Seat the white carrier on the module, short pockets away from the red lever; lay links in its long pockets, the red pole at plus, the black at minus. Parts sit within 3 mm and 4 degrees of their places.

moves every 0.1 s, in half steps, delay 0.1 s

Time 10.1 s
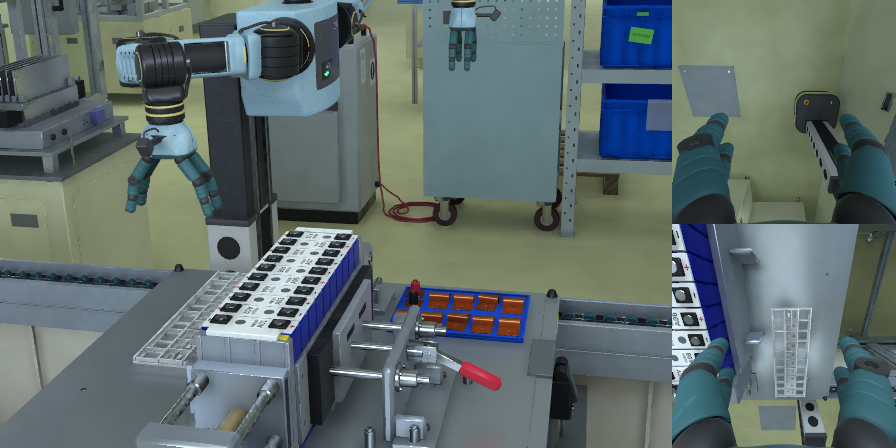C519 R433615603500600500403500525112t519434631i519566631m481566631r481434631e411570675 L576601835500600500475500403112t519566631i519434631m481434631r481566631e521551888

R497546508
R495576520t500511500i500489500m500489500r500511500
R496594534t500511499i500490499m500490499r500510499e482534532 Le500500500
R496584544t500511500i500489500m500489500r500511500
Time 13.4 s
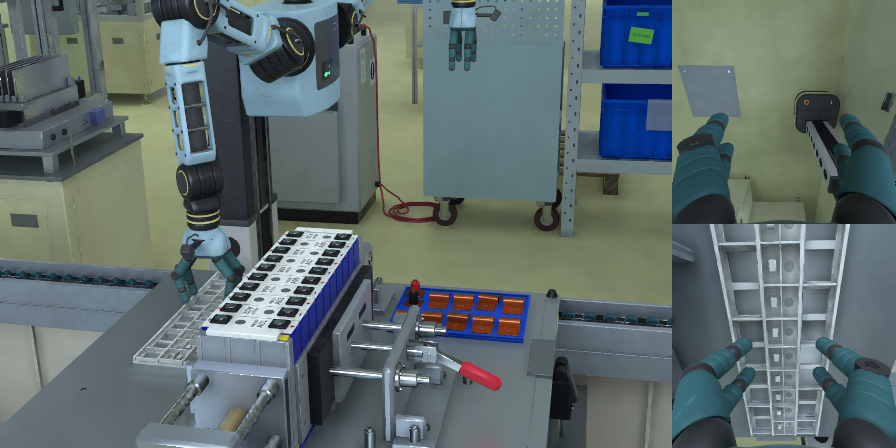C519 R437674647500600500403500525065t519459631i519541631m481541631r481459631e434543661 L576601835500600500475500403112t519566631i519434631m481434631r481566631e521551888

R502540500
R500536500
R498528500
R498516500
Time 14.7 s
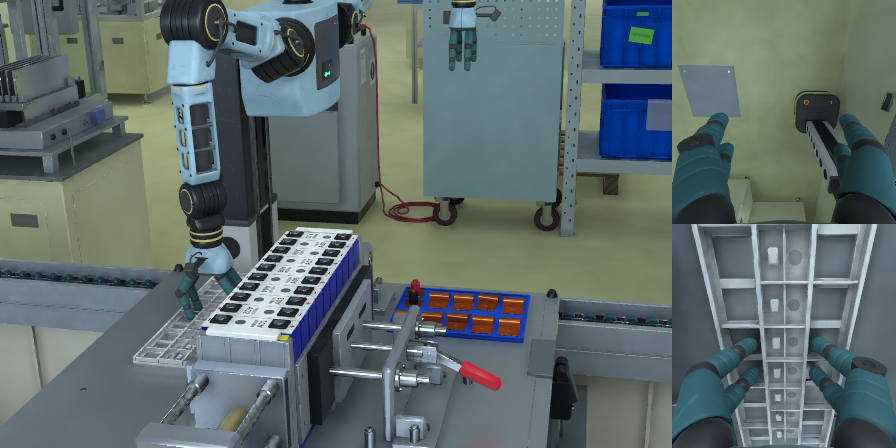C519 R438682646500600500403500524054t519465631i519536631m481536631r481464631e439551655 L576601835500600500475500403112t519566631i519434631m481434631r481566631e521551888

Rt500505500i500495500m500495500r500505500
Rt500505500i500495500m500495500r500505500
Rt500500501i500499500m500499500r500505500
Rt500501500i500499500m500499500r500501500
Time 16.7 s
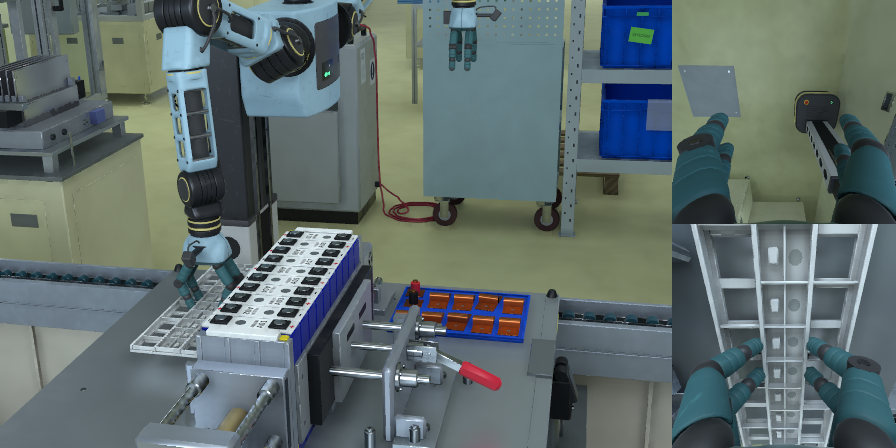C519 R437675645500600500403500524042t519472630i519530631m481530631r481472631e435545660 L576601834500600500475500403112t519566631i519434631m481434631r481566631e521551888

R460412420
R457410412
R455410408
R457410408
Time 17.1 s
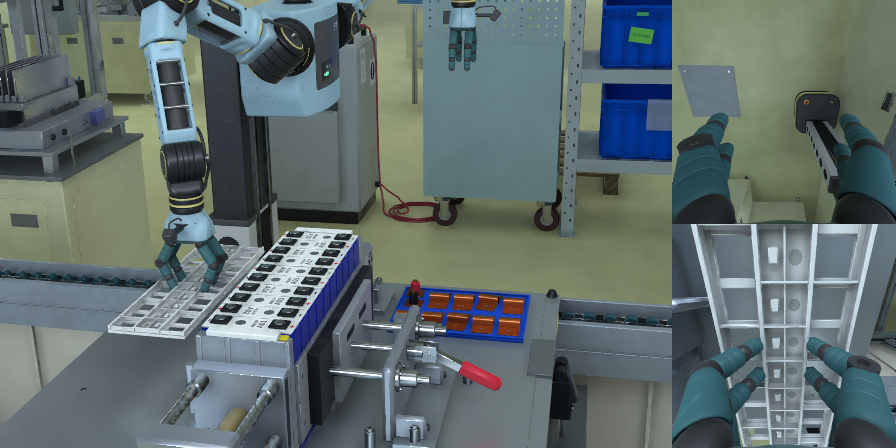C519 R431660632500600500403500524042t519472630i519530631m481530631r481472631e424540673 L576601835500600500476500403112t519566631i519434631m481434631r481566631e521551888

R457410410
R457410410
R457410412
R461410410
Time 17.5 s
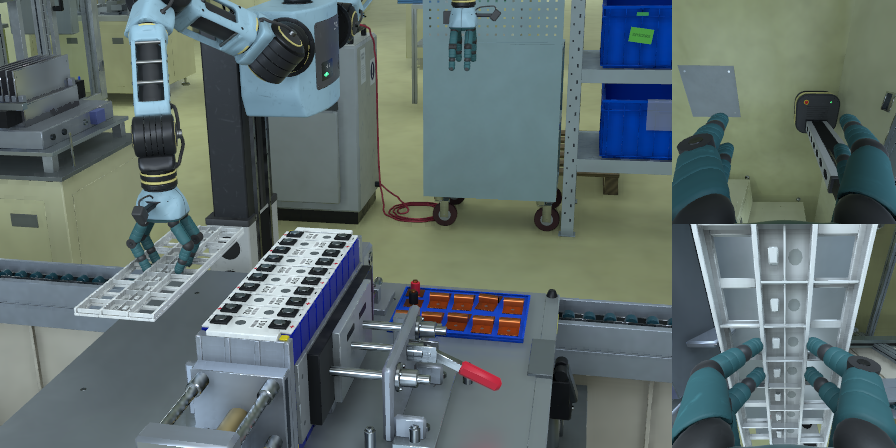C519 R424644616500600500403500524042t519472630i519530631m481530631r481472631e421541675 L576601835500600500475500403112t519566631i519434631m481434631r481566631e521551888

R479412409
R504418408
R545438417
R582460430
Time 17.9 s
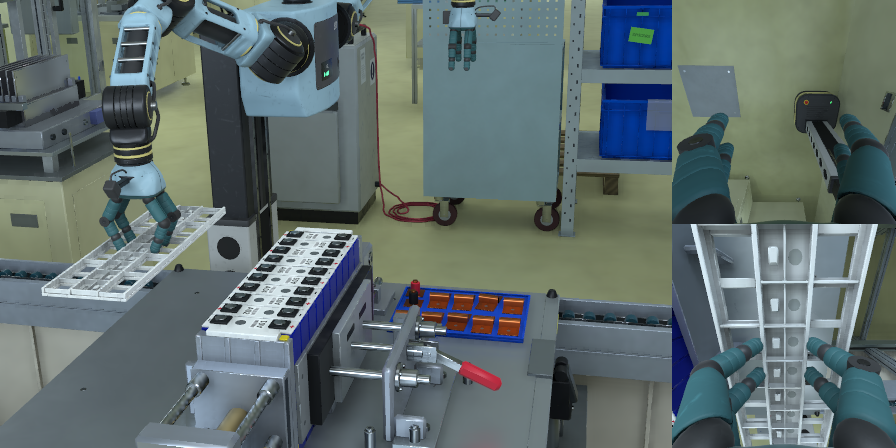C519 R419629600501600500403500524042t519472630i519530631m481530631r481472631e423544670 L576601835500600500475500403112t519566631i519434631m481434631r481566631e521551888

R608482445
R620496457
R627502466
R629502468
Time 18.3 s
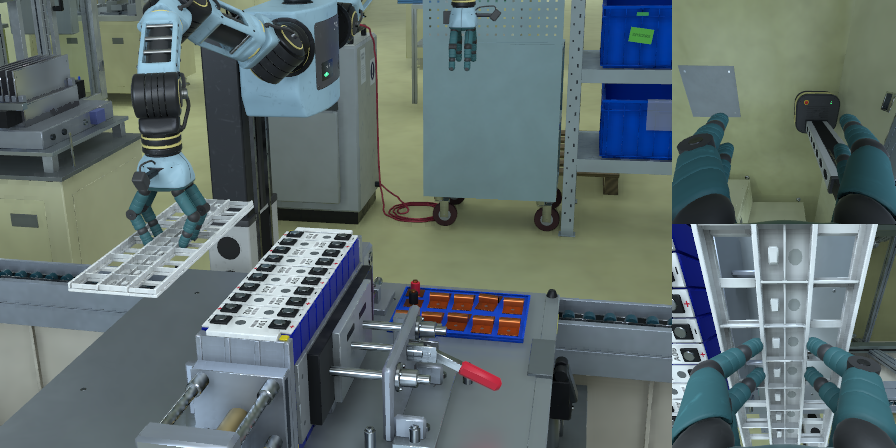C519 R436624589500600501403500524042t519472630i519530631m481530631r481472631e432546662 L576601834500600500475500403112t519566631i519434631m481434631r481566631e521551888

R631502468e549524462
R629502468e549536460
R621502471
R606502473
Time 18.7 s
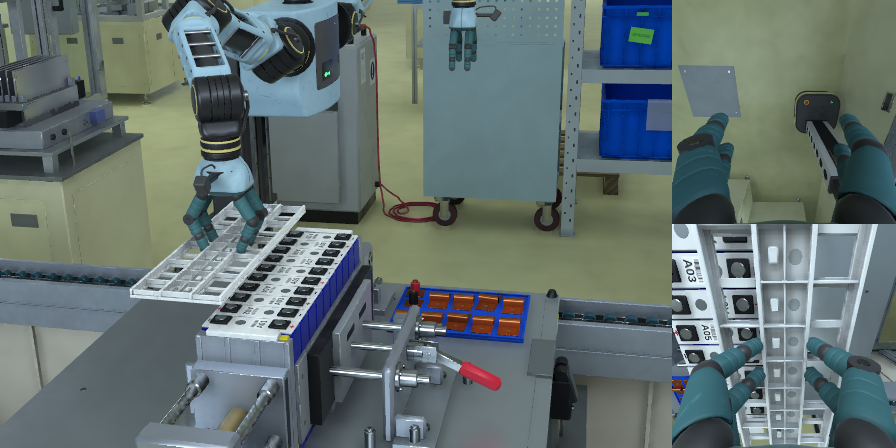C519 R459625583500600500403500524042t519472630i519530631m481530631r481472631e441550654 L576601834500600500475500403112t519566631i519434631m481434631r481566631e521551888

R587506479
R569510485
R541516491
R520520499
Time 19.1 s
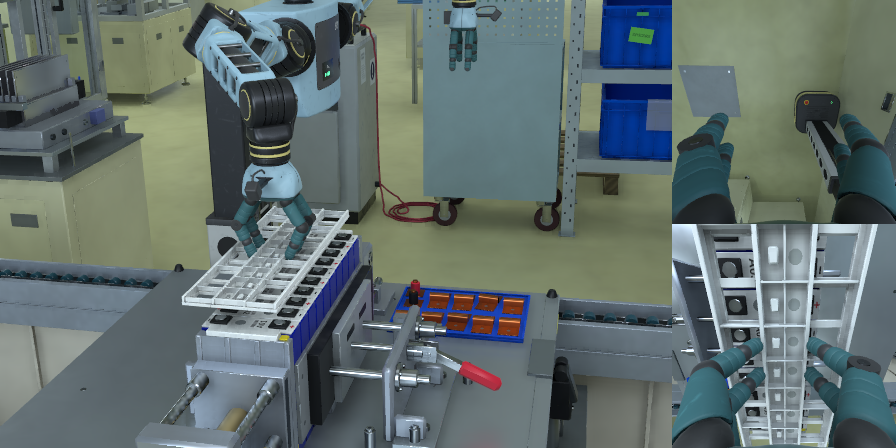C519 R476626579500600501403500524042t519472630i519530631m481530631r481472631e449557649 L576601834500600500475500403112t519566631i519434631m481434631r481566631e521551888

R506514501
R500506502498500500500
hold
hold
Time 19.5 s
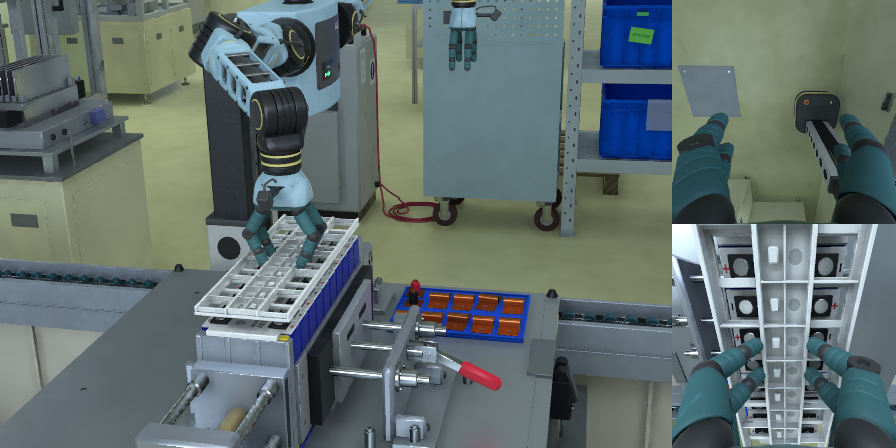C519 R478629578500600500403500525042t519472630i519530631m481530631r481472631e451560648 L576601834500600500475500403112t519566631i519434631m481434631r481566631e521551888

hold
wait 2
R497496506
hold
hold
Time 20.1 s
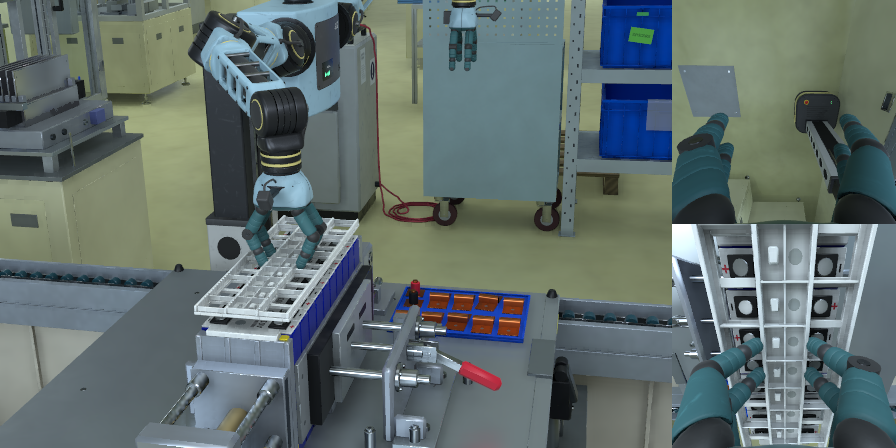C519 R478629578500600500403500525042t519472630i519530631m481530631r481472631e451559648 L576601834500600500475500403112t519566631i519434631m481434631r481566631e521551888

hold
R499496504
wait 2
R499502506
R501506508
R501512508
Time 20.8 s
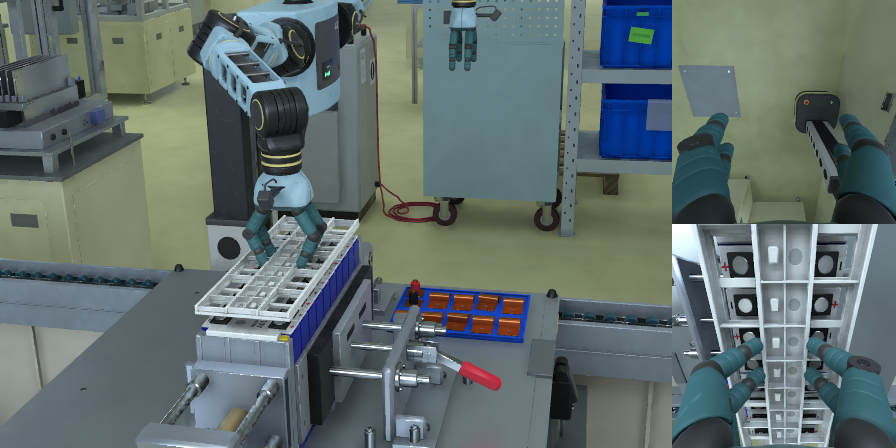C519 R479629578500600500403500525042t519472630i519530631m481530631r481472631e450559648 L576601834500600500475500403112t519566631i519434631m481434631r481566631e521551888

R501516506
R499516506
R499512504
hold
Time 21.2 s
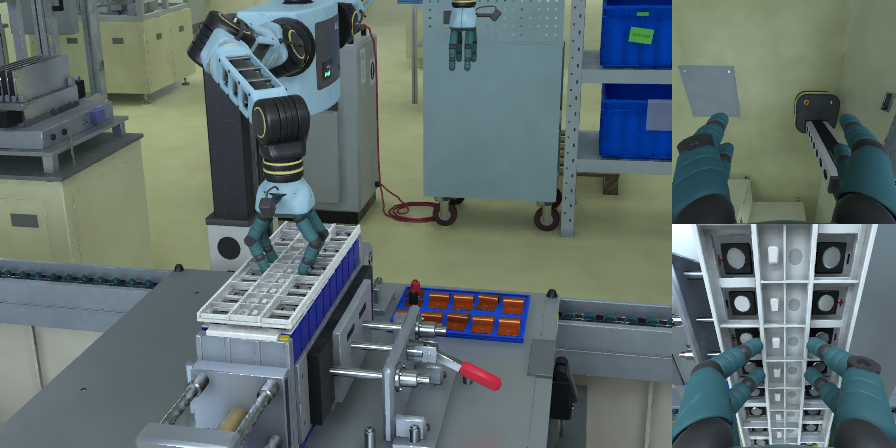C519 R479633579500600500403500525042t519472630i519530631m481530631r481472631e450559648 L576601834500600500475500403112t519566631i519434631m481434631r481566631e521551888

R498500504
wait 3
R498496502
hold
R500494502
R500494502
R500496502
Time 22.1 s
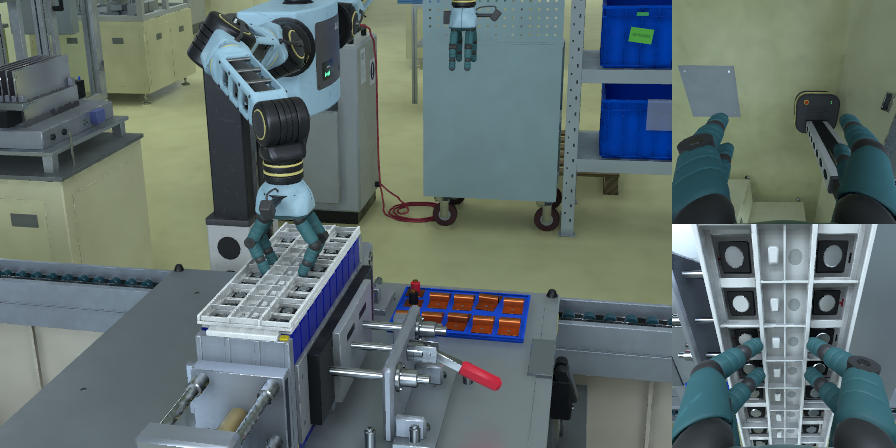C519 R479633579500600500403500525042t519472630i519530631m481530631r481472631e450560648 L576601834500600500475500403112t519566631i519434631m481434631r481566631e521551888

hold
hold
R498500502
hold
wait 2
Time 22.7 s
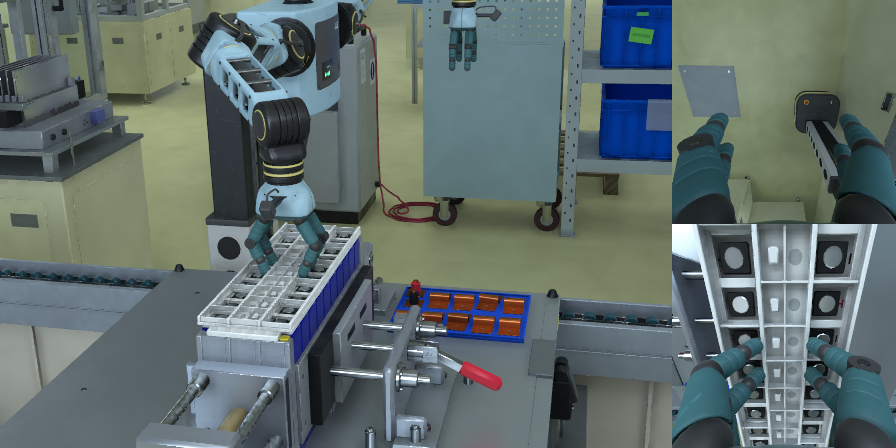C519 R479633579500600500403500525042t519472630i519530631m481530631r481472631e450560648 L576601834500600500475500403112t519566631i519434631m481434631r481566631e521551888

Rt500507499i500487498m500488498r500511498
R498496504t500499500i500499500m500499500r500499500
Rt500498500i500502500m500502500r500498500
R498494502t500496500i500504500m500504500r500496500
R500478502t500494500i500507500m500507500r500493500
R500458502t500493500i500508500m500507500r500492500
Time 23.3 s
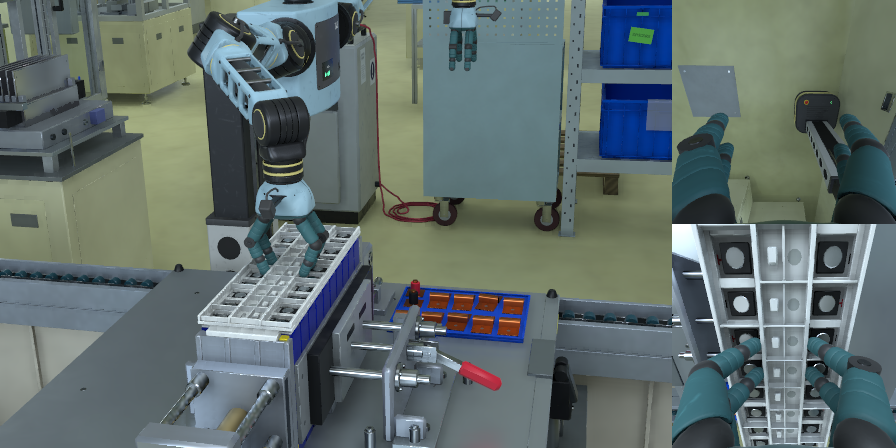C519 R479633579500600500403500525046t519469631i519532631m481531631r481470631e450560648 L576601834500600500475500403112t519566631i519434631m481434631r481566631e521551888

R500442502t500496500i500504500m500504500r500495500
R498438504i500501500m500501500r500498500
R498452504i500499500
hold
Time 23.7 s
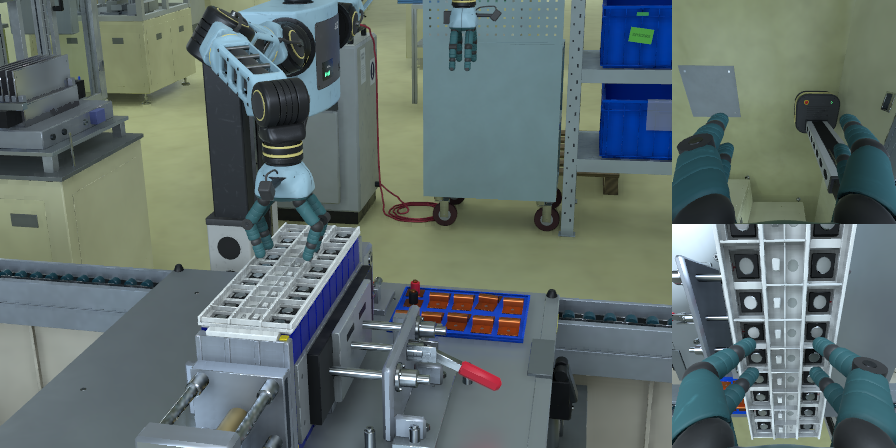C519 R479625579500600499403500525058t519463631i519538631m481537631r481463631e450557649 L576601834500600500475500403112t519566631i519434631m481434631r481566631e521551888

hold
hold
hold
hold
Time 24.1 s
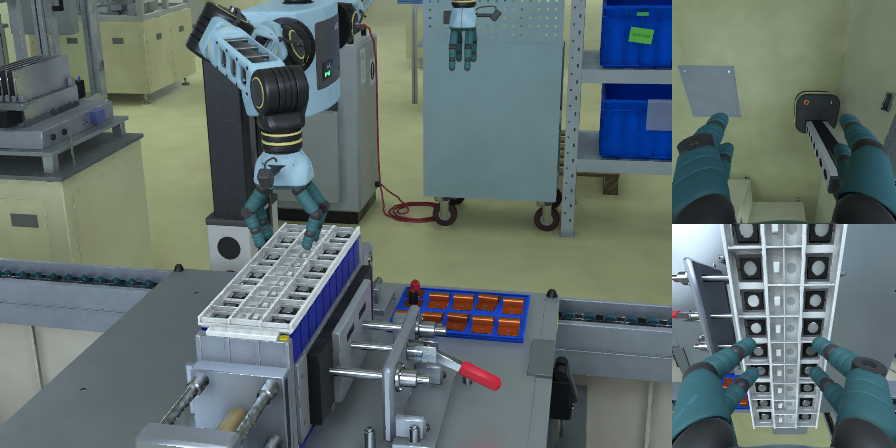C519 R479622579500600500403500525058t519463631i519537631m481537631r481463631e450556649 L576601834500600500475500403112t519566631i519434631m481434631r481566631e521551888

R498498502
Re492516499
Re486528498
Re484534498
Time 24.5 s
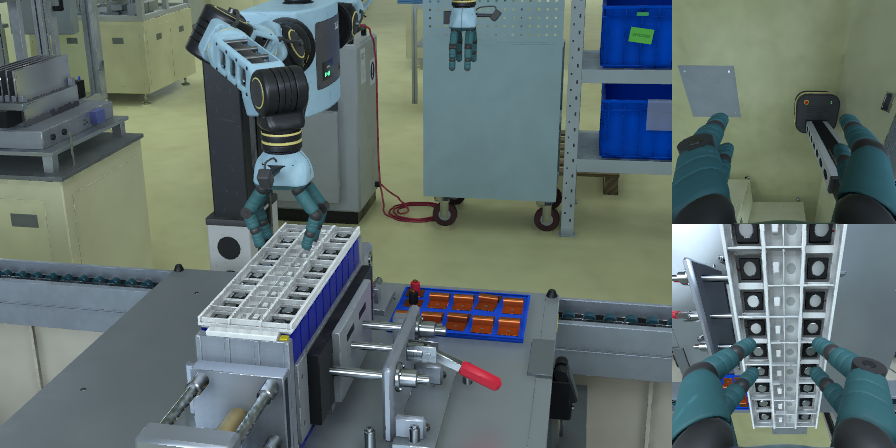C519 R479622579500600500403500525057t519463631i519537631m481537631r481463631e449557649 L576601835500600500475500403112t519566631i519434631m481434631r481566631e521551888

Re486536498
Re488538498
Re492536497
Re494530499
